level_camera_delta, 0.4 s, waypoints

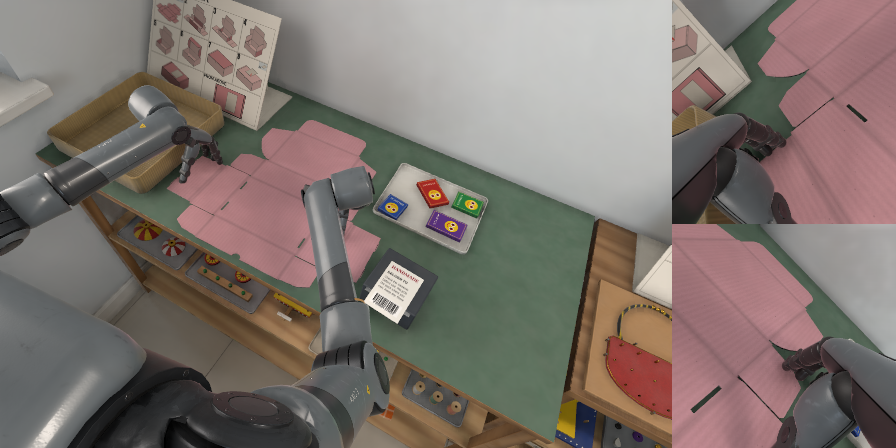R 81 753 571, -2 100 -9, 29 9 95, 96, tips 17 -13 122, 29 107 123, 6 109 124, -18 107 121. L -296 743 695, -11 97 -21, -47 -24 -85, 96, tips 17 13 122, 29 -106 123, 6 -110 124, -18 -107 121. Base. Camera 773, 6 81 58, 100 -7 0

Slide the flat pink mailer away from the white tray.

R465503437498500501500t500500500i500499500m500497501r500500500 L464503436497500501500i500500500m500505502 B500500500
